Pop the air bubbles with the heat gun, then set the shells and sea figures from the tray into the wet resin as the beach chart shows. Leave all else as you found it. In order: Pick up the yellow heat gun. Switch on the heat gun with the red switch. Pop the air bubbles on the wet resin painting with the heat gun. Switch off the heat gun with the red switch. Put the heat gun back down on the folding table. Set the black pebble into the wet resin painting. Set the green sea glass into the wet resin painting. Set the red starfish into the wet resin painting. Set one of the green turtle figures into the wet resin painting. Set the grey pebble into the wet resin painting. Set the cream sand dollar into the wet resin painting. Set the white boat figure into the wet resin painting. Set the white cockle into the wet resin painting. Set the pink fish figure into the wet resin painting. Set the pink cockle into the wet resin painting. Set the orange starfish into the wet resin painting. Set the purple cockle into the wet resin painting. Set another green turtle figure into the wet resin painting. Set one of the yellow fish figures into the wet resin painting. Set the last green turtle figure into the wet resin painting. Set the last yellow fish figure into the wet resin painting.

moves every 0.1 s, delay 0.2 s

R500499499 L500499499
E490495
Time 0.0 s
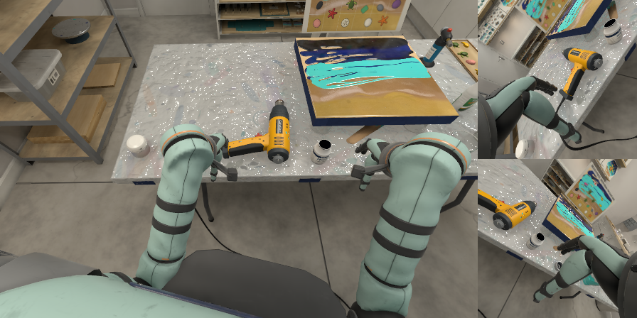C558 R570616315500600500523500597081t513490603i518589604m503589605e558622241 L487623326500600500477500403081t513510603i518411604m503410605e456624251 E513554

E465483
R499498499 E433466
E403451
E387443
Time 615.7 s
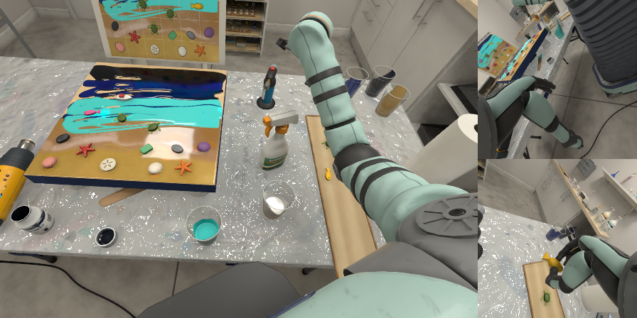C556 R560605389505600503579494561006t515525590i515551591m505536558e567598313 L359628227506600495434500425081t513516600i518405601m503405602e388574161 E475550

R482492498500490500500
R482492499500490500500e498497503
R482493499500490500500
R482494499500491501500
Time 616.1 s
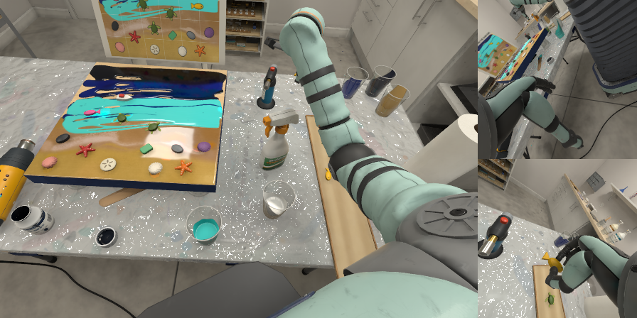C556 R550602388505600504567494574006t515525590i515551591m505536558e565598314 L359628227506600495434500425081t513516600i518405601m503405602e388574161 E475550

R481494499500491501500
R481494498500491500500
R481495498500491500500e497497503
R481496497500492501500
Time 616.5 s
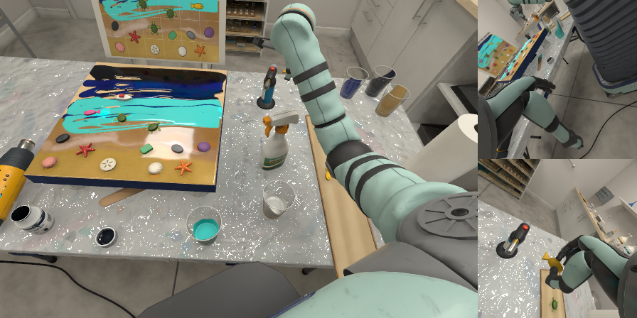C556 R541600388504600505556494583006t515525590i515551591m505536558e562597315 L359628227506600495434500425081t513516600i518405601m503405602e388574161 E475550

R482497496500492501500
R481499495500492500500
R481500494500493500500
R482501494500494501500e496500501
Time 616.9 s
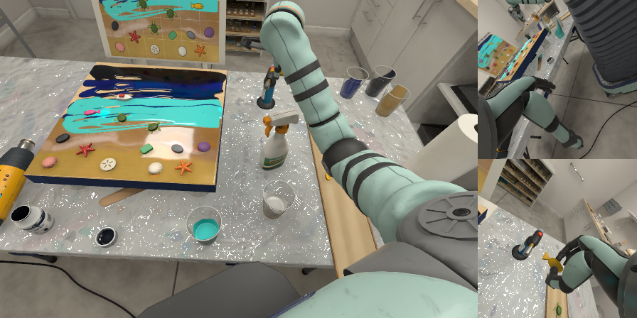C556 R532599387503600505545494589006t515525590i515551591m505536558e560596315 L359628227506600495434500425081t513516600i518405601m503405602e388574161 E475550

R483501493500494501500
R483501493500494500500
R482501493499495500500
R482502493499495501500
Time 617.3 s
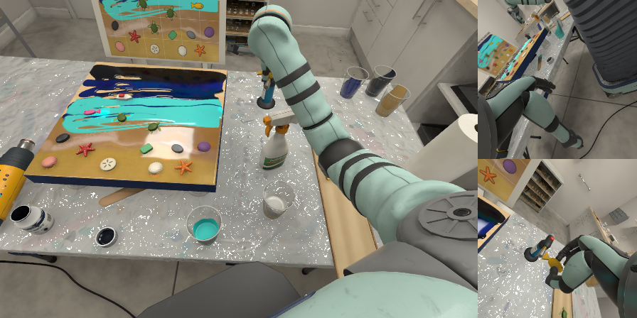C556 R525599385503600506537494593006t515525590i515551591m505536558e559597315 L359628227506600495434500425081t513516600i518405601m503405602e388574161 E475550

R482502493500494501500
R482502493500494500500
R483502493500495500500
R483503493500495501500e497499500
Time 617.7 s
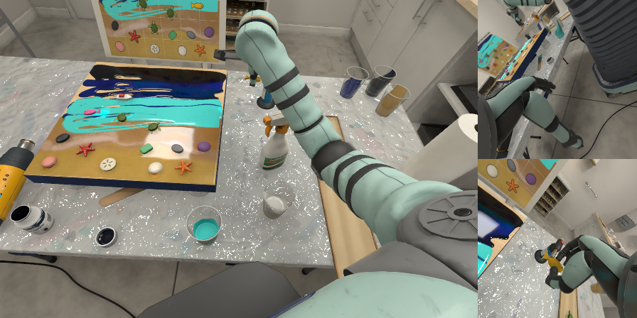C556 R516601382502600505529494596006t515525590i515551591m505536558e555598314 L359628227506600495434500425081t513516600i518405601m503405602e388574161 E475550

R482503492500495501500
R483503492500495500500
R482504492500495500500
R482506492500496501500
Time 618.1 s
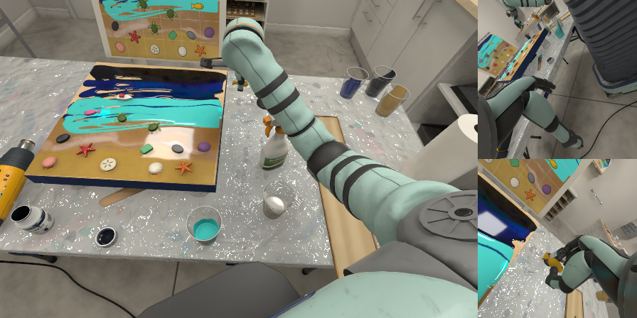C556 R508603379502600505521494598006t515525590i515551591m505536558e553598314 L359628227506600495434500425081t513516600i518405601m503405602e388574161 E475550

R483506492500496501500
R484506492500497500500
R485506492500497500500
R485507492500497501500
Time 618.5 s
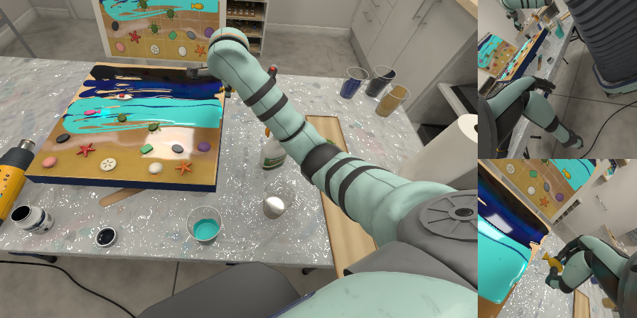C556 R498606375501600506514494599006t515525590i515551591m505536558e548599313 L359628227506600495434500425081t513516600i518405601m503405602e388574161 E475550

R485507492500498501500e495500500
R486508491500498500500
R486508491500498500500
R486509492
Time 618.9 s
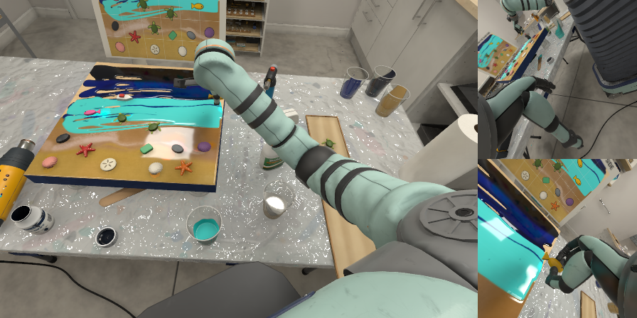C556 R492609372501600506511494599006t515525590i515551591m505536558e547600312 L359628227506600495434500425081t513516600i518405601m503405602e388574161 E475550

R486509492500499501500
R486510492500498501500
R486510492
R487511492500499500500
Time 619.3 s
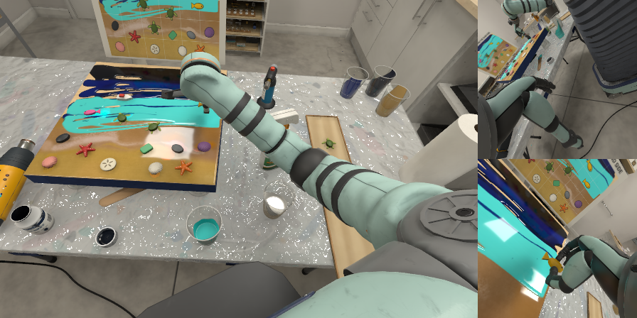C556 R484614368501600506508494599006t515525590i515551591m505536558e543601310 L359628227506600495434500425081t513516600i518405601m503405602e388574161 E475550

R489511493
R492510495
R494508497
R496505498
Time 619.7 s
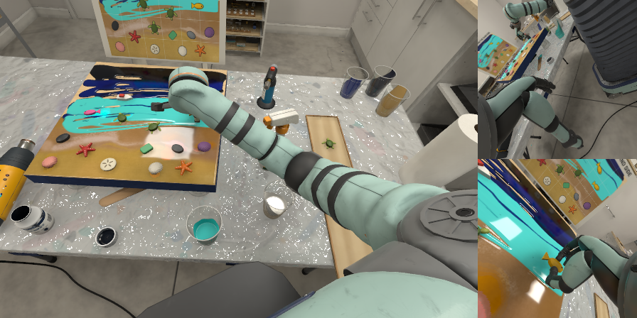C556 R479619366501600506507494600006t515525590i515551591m505536558e541602309 L359628227506600495434500425081t513516600i518405601m503405602e388574161 E475550

R498503498
R499501498e501498502
hold
hold
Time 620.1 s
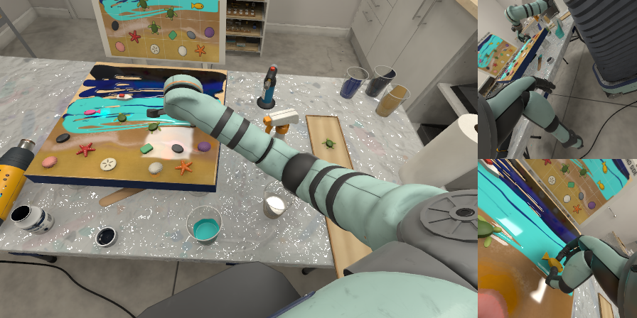C556 R476623365501600506507494600006t515525590i515551591m505536558e540602309 L360628227506600495434500425081t513516600i518405601m503405602e388574161 E475550

hold
R501499500
R501500500
R501501499
R501503499500499500500
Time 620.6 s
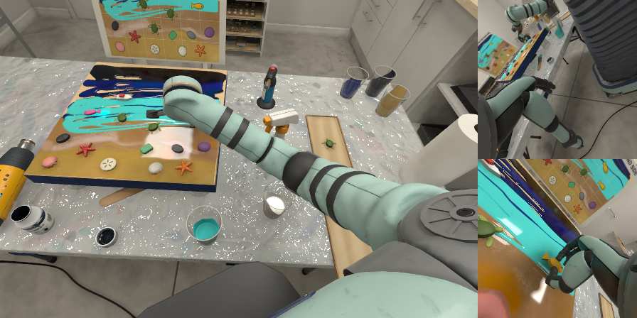C556 R476623365501600506507494600006t515525590i515551591m505536558e540602309 L359628227506600495434500425081t513516600i518405601m503405602e388574161 E475550

R501503499
R501502500
R501501500
R501500499
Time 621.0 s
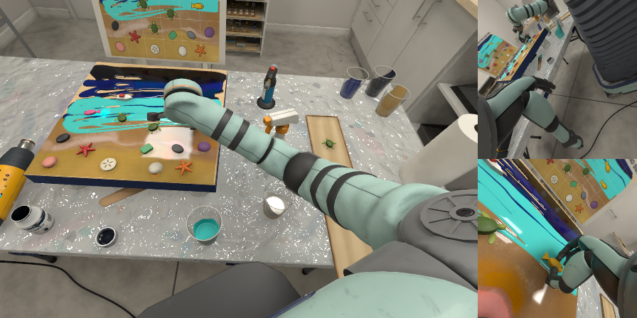C556 R476625365501600506506494600006t515525590i515551591m505536558e540602309 L359628227506600495434500425081t513516600i518405601m503405602e388574161 E475550

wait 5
R502498500
hold
hold
hold
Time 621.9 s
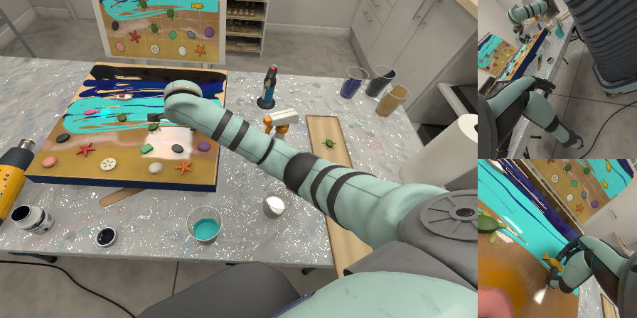C556 R476625365501600506506494600006t515525590i515551591m505536558e540602309 L359628227506600495434500425081t513516600i518405601m503405602e388574161 E475550

R501499500i500499500
Rt500501500i500499500
Rt500499500i500501500
Rt500498500i500502500
Rt500497500i500503499
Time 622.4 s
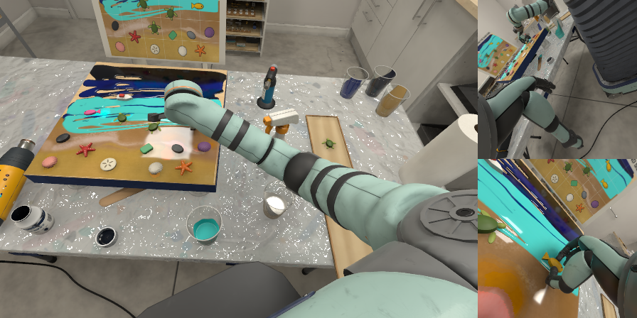C556 R476625365501600506506494600006t515525590i515551592m505536558e540602309 L359628227506600495434500425081t513516600i518405601m503405602e388574161 E475550

Rt500497500i500503500
Rt499495501i499507500m500500502
Rt499496500m500500503
Rm500500504
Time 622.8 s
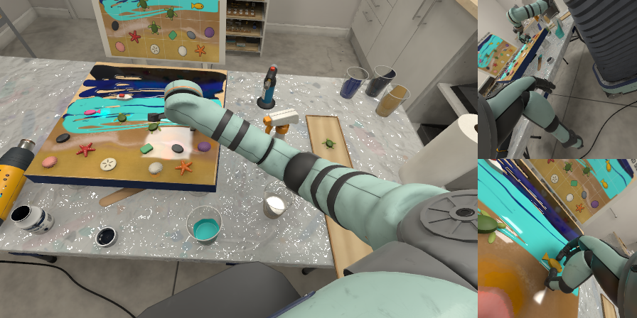C556 R476625365501600506506494600010t515522590i515554591m505536558e540602309 L359628227506600495434500425081t513516600i518405601m503405602e388574161 E475550

Rt500499500
hold
Rm500500501
hold
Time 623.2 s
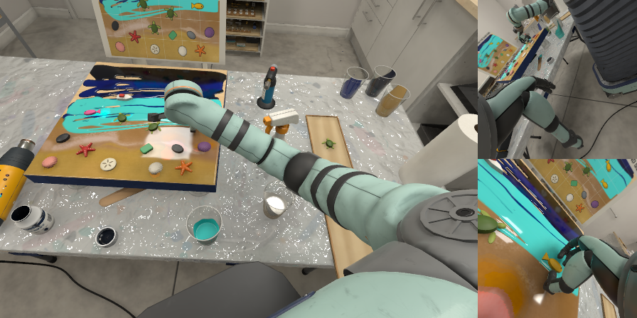C556 R476625365501600506506494600017t514519590i514560591m505536562e540602309 L359628227506600495434500425081t513516600i518405601m503405602e388574161 E475550

hold
R503491500499500500500t500497500i500503500
R504483500
R507475501498499501500
R511467502498497501500
R519460505500493500500e508492510
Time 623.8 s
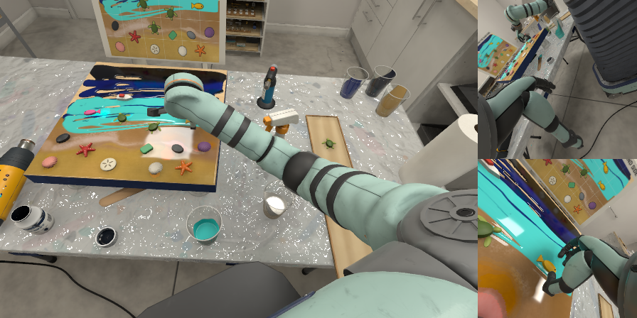C556 R477621365501600504506496600021t514516590i514563592m505536562e540601309 L360628227506600495434500425081t513516600i518405601m503405602e388574161 E475550

R526457508502490500500
R532460510503487500500
R537465511505485500500
R542471512506484501500
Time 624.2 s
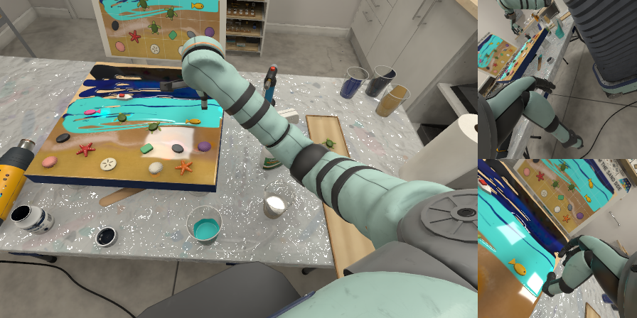C556 R487601368499600506491494599021t514516590i514563592m505536562e547598314 L360628227506600495434500425081t513516600i518405601m503405602e389574161 E475550

R545477514505484501500
R548483516505485501500
R549489516505485502500
R550491515504485502500
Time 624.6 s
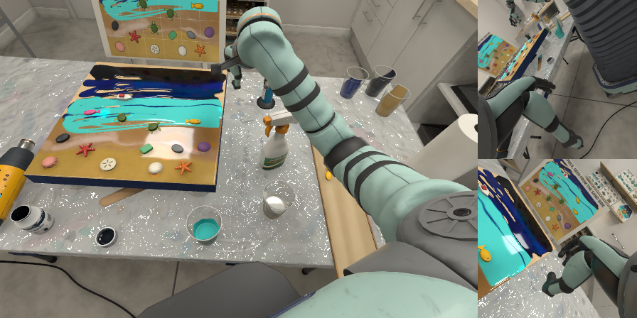C556 R506591375495599514467485593021t514516590i514563592m505536562e567595315 L359628227506600495434500425081t513516600i518405601m503405602e388574161 E475550

R550492512503485502500
R551495507502484501500
R553498502501484500500e533496483
R553500499500485500500
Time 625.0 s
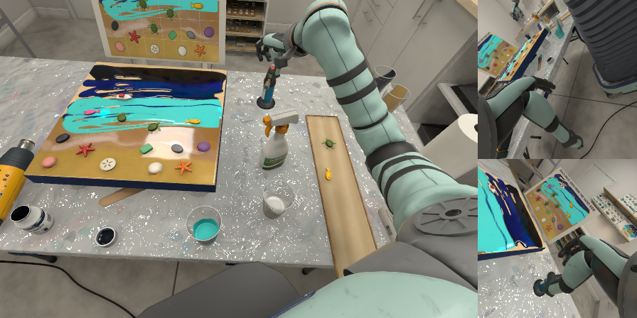C556 R525589380489598517449480584021t514516590i514563592m505536562e582592312 L359628227506600495434500425081t513516600i518405601m503405602e388574161 E475550

R552502498499485499500
R551505496499485498500e521495488
R551508494498485498500
R549514492498484497500
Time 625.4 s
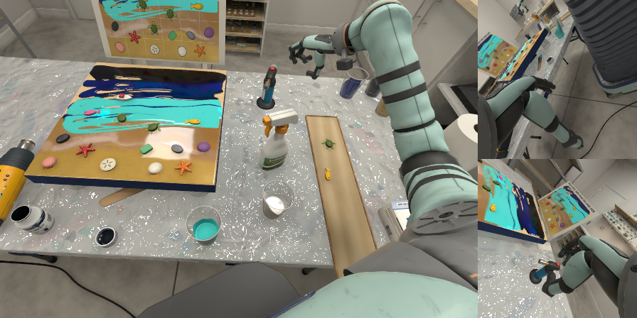C556 R548589380486598514430480569021t514516590i514563592m505536562e596590304 L359628227506600495434500425081t513516600i518405601m503405602e388574162 E475550

R546520491498484497500
R544525490498485496500e507499492
R541529489497485495500
R535535488497484495500
